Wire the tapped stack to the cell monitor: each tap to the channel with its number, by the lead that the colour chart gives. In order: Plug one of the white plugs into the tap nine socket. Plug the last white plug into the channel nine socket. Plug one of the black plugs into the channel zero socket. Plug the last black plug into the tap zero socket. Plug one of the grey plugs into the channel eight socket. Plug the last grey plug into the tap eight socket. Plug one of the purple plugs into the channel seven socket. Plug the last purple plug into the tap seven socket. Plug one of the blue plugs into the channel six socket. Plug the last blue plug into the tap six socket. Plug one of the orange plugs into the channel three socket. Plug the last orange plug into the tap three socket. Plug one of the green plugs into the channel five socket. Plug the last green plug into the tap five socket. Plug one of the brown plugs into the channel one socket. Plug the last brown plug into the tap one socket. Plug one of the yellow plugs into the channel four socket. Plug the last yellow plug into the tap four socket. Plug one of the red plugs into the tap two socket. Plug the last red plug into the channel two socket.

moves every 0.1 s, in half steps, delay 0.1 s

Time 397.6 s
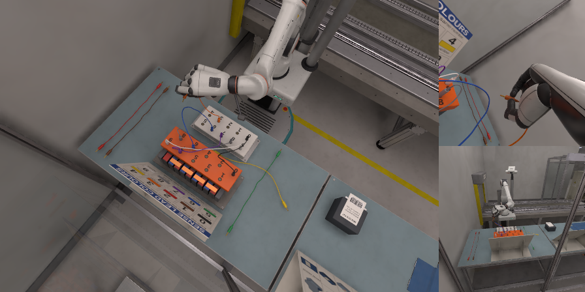C569 R480702380438572530422441480000t525552654i526579657m509564589r486561580l469559572e582622453

R549462427540460497500
R549468423540460497500
R547476417540460497500
R545488413540458497500
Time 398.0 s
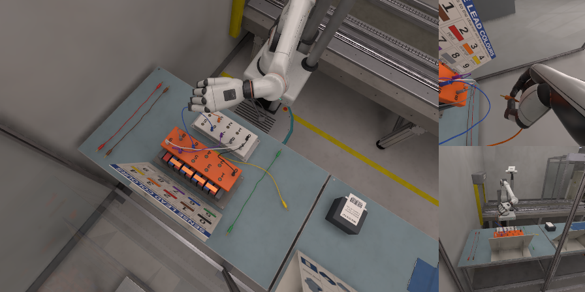C569 R490694364430564532432455442000t525552654i526579657m509564589r486561580l469559572e584622456

R543502405540458497500
R543516397540458497500
R537536390538460497500
R527558388534462498500
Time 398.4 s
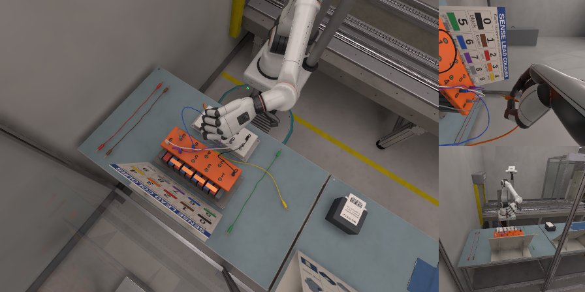C569 R499696339421554529456484412000t525552654i526579657m509564589r486561580l469559572e582623445

R517580396528468498500
R505596410522474498500
R497598430514480498500
R491586454506486498500
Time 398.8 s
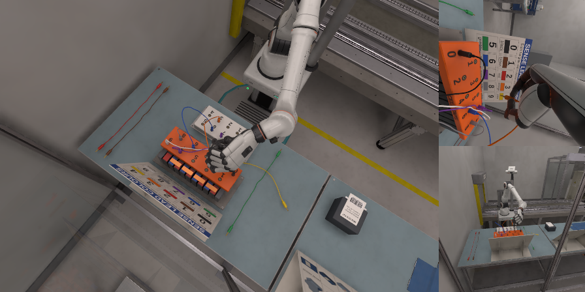C569 R501715319417549525472502404000t525552654i526579657m509564589r486561580l469559572e578629425

R490568474
R492546488498496498500
R496524496
R498510500t502505499i501495498
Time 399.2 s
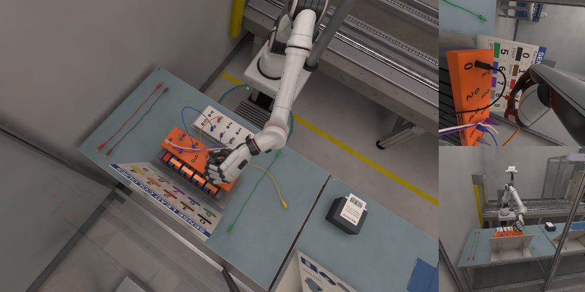C569 R499725315416550524475503403000t525552654i526579657m509564589r486561580l469559572e577632419

Rt502503499i501497499
Rt501502499m500499502r500499502l501499502
Rm500499504r500499503l501499503
Ri500497498m500499504r500499503
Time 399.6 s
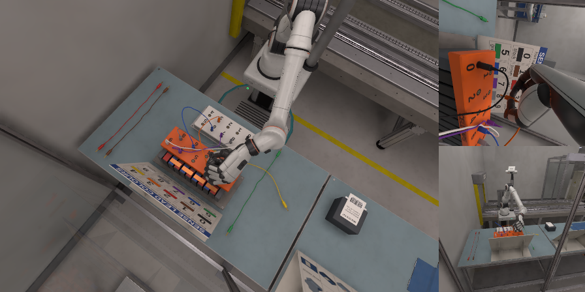C569 R499726315416550523475503403000t525551655i526579657m509563591r486560581l469558573e576633418

Rl501500502
R500502504
R500512504
R500514502m500500501r500499501l501499501
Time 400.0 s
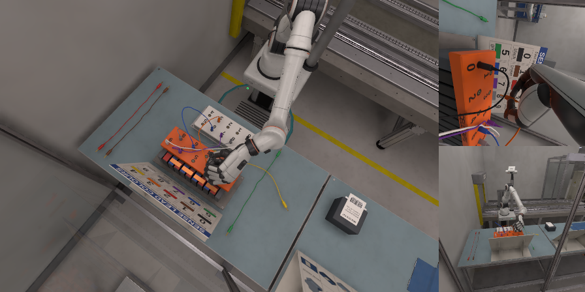C569 R499727315417550523475503403000t525551654i526579657m509563593r486560583l469558576e576633418

R498508502
hold
R500498504
hold
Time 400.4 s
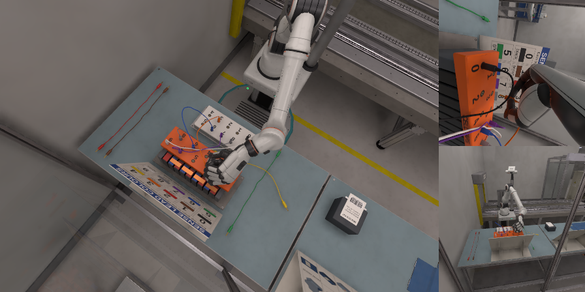C569 R499729315416550523475503403000t525551654i526579656m509563594r486559584l470557577e576633417

hold
hold
R500502502500500502500t501504499i501497499m500500501
R500508504502500506500t501506498i501494498m499500500l500501499
R502516504504500510500t501508497i501492496m500501498r499501498l500501498
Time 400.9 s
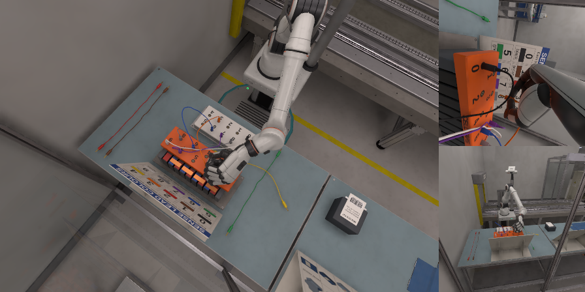C569 R499729314416550523475503403000t526551654i526579656m509563594r486559584l470557577e576633417

R502520504506498512500m500501496r499501497l500501497
R500520502t501509496r500501497
R500514502m500500497r500501497l500501498
R500512504
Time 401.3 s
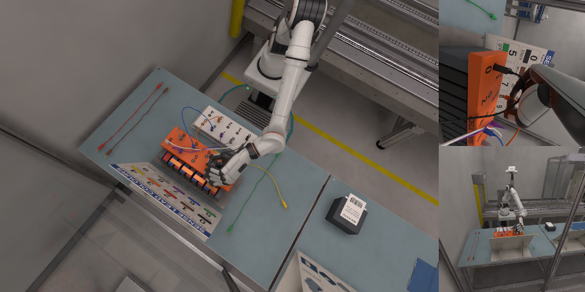C569 R499733315413543524476504403000t526552655i526578657m509564591r486560581l469558574e576636412

R500512504t500509496i502492496
R500510502r500501499
R500506502
hold
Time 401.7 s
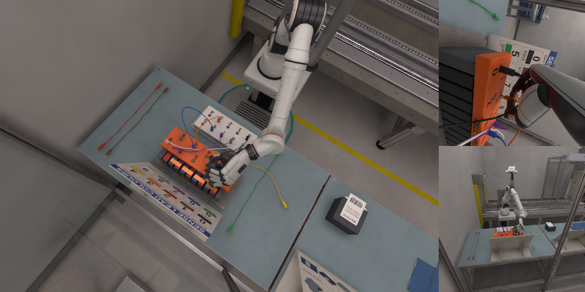C569 R499736315413543524476504403000t525552655i527578657m509563589r486561580l469559573e576637411

R500502504i501490495m500501500
Rt501511495i502489494
Rt501513494i502487493
Rt502516492i503485491
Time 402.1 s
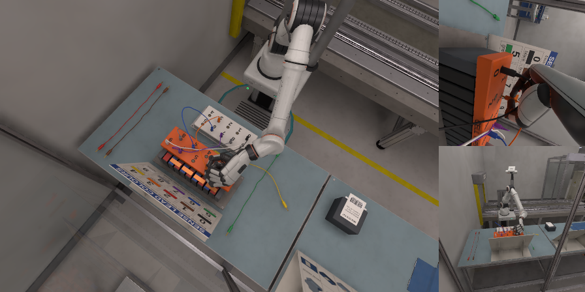C569 R499736315413543524476504403000t524552655i526578657m509564589r486561580l469559573e576637411

R500506504t502518491i503483490
R502512504i503482490
R502518506
R500520506t503518490
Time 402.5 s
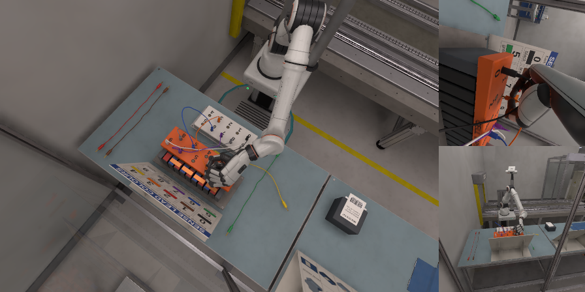C569 R499737315413543523476504403000t524553655i527578657m509564589r486561580l469559573e576637410

R500518506
R500522506
R500526504
R500528504
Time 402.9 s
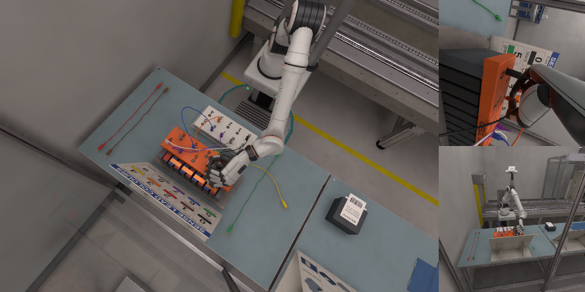C569 R499739315413543523476503403000t521553654i527579658m509564589r486561580l469559573e576638410

R500524506
hold
hold
R500516504
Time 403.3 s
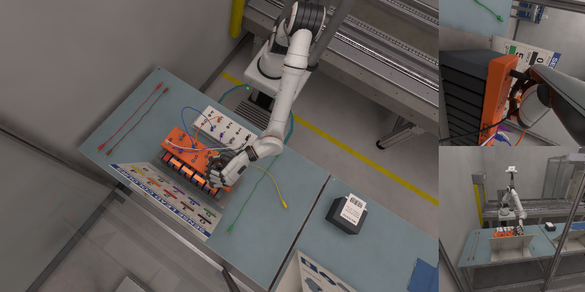C569 R499741315413543523476503403000t519553654i527578658m509564589r486561580l469559573e575639409

hold
hold
R500506504t507516493i502484490m500499501r499500501
R500500504t507506497i501495495m500498507r500498506l501498505
R500498504t505494501i499508498m500501510r500496512l501497510
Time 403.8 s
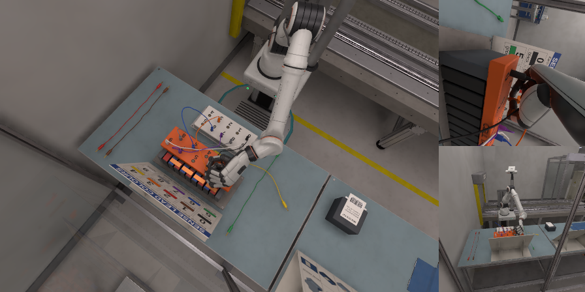C569 R499741315413544523476504403000t519553654i526579658m509564590r486561580l469559573e575638409

Rt504490502i499512499m500499508r500498507l501498506
Rt502488502i498513500m500500504
Rt501494500i499506501m500500503r500500503l500500502
Rm499499506r500500503
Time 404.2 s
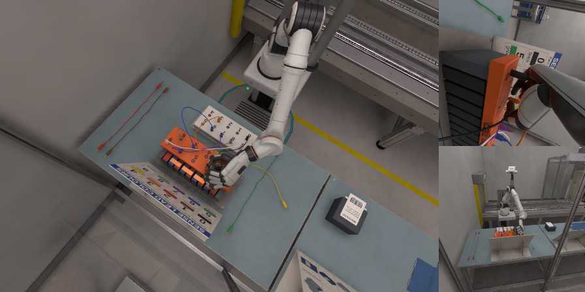C569 R499741315413543524476504403012t524544656i525590656m509563600r486558589l469556580e575638409

Rt500501499i500499500r500500503
R502498502m500500502r500499502l501500502
Rm500500501r500499502
Rl501499502
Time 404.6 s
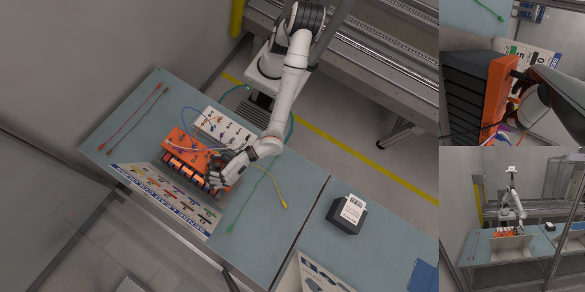C569 R500741315413543524476504403013t525542655i525591657m509562605r486557593l469556583e576638409

hold
R498496504
R498488504
R496480504
R496474504
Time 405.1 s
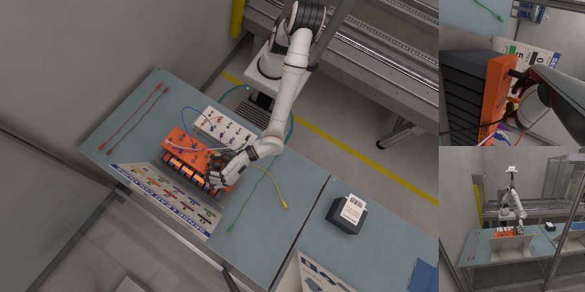C569 R500739315413543524476504403013t525542654i525591656m509561605r486557594l470555585e576638409

R494474504
R496476504
R498484504
R498492504
